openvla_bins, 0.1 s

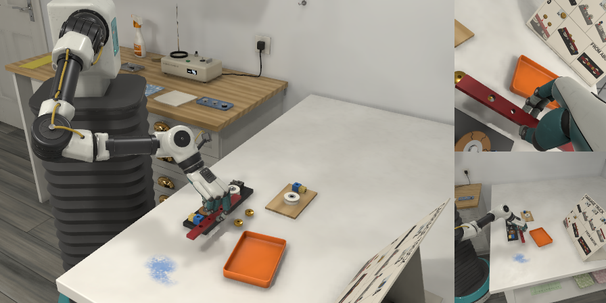R -32 166 1281, -1 88 47, 84 26 -48, 16, tips 14 32 124, 23 63 125, 6 63 125, -10 43 56, -22 42 51. Base. Camera 825, 1 -88 -47

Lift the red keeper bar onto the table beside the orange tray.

124 131 124 128 128 128 4 128 128 128 128 128 128 128 128 128 128 128 128 128 128 128 128 128 128
